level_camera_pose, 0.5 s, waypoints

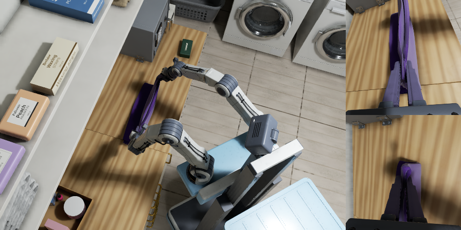R 70 1824 1227, -40 86 31, 84 48 -24, 9. L -32 1824 893, 3 68 73, 93 24 -27, 10. Camera 2822, 7 88 47, 100 -8 0
R518956557460586531584548476009 L492956473503568573593524473010

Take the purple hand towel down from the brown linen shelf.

R537981551481597516594523473000 L510982468513570570596510473005
